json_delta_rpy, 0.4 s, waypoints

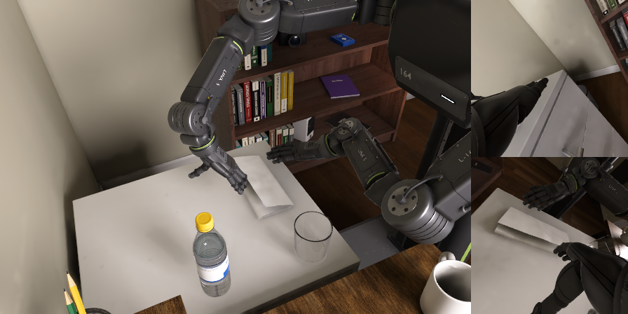R 564 -151 782, 31 -13 -94, -86 38 -34, 81, tips 13 -20 98, 18 101 96, 3 104 96, -11 102 95, -23 96 79. L 309 -194 692, 18 -17 -97, -72 65 -25, 24, tips 47 -87 62, 22 -121 81, 4 -128 87, -15 -122 82, -34 -103 71. Camera 726 485 1419, -25 -72 -65, -92 38 -7

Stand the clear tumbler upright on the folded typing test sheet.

{"right": {"position": {"x": -34.5, "y": 65.9, "z": 28.3}, "rotation": {"roll": 1.2, "pitch": 10.2, "yaw": -26.5}, "thumb": {"thumb_x": 0.0, "thumb_y": -2.0, "thumb_z": -1.0}, "index": {"index_x": 0.0, "index_y": -3.1, "index_z": 2.7}, "middle": {"middle_x": 0.0, "middle_y": -4.3, "middle_z": 3.8}, "ring": {"ring_x": 0.0, "ring_y": -2.9, "ring_z": 1.4}, "little": {"little_x": -0.9, "little_y": -0.6, "little_z": -0.1}}, "left": {"position": {"x": -49.3, "y": 52.6, "z": 31.5}, "rotation": {"roll": 4.7, "pitch": 5.3, "yaw": 0.2}, "thumb": {"thumb_x": -0.4, "thumb_y": 0.4, "thumb_z": 0.0}, "index": {"index_x": 0.0, "index_y": 0.1, "index_z": -0.4}, "middle": {"middle_x": 0.0, "middle_y": -1.1, "middle_z": -0.5}, "ring": {"ring_x": -0.2, "ring_y": 0.1, "ring_z": 0.3}, "little": {"little_x": 0.0, "little_y": 0.2, "little_z": 0.3}}}
